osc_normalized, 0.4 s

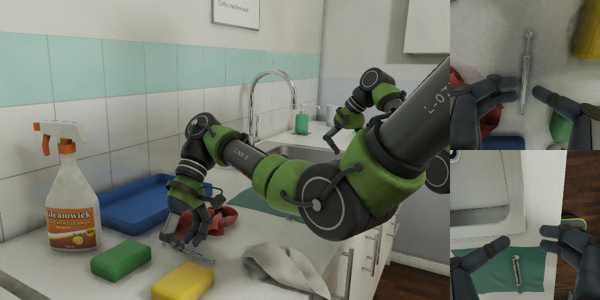R 456 -516 102, -1 0 -100, -100 -2 1, 39, tips 0 -29 130, 12 27 131, -12 27 131. L 611 84 14, 0 4 -100, 0 100 4, 18, tips 0 18 129, 12 -17 130, -12 -17 131. Base. Camera 184 599 381, 53 -81 -24, -84 -55 1

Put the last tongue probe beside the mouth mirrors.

[0.000, 0.000, 0.000, 0.000, 0.000, 0.000, 0.38, 0.000, 0.000, 0.000, 0.000, 0.000, 0.000, 0.000, 0.000, 0.000, -0.004, -0.002, -0.059, -0.003, -0.012, 0.001, 0.72, 0.000, 0.000, 0.000, 0.000, 0.000, 0.000, 0.000, 0.000, 0.000, 0.000, 0.000, 0.000]
